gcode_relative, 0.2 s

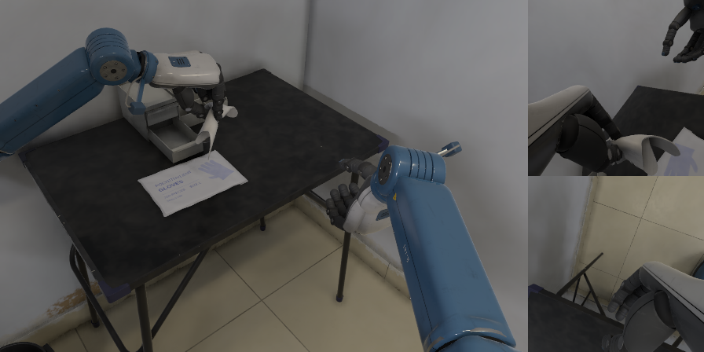R 868 41 71, 32 90 -29, 0 -31 -95, 36, tips 15 24 176, 30 84 178, 6 79 178, -17 82 173, -39 88 155. L 736 357 137, 40 10 -91, -88 32 -36, 0, tips 10 -50 176, 24 -69 177, 9 -64 89, -15 -61 79, -31 -60 72. Camera 264 -392 683, 49 59 -64, 78 -63 2

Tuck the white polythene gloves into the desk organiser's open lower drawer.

T2 G91 G1 X-17.7 Y19.7 Z-3.7 A0.0 B5.4 C6.0 S0.3
T2 M100 (index) -0.9 -0.6 -0.1
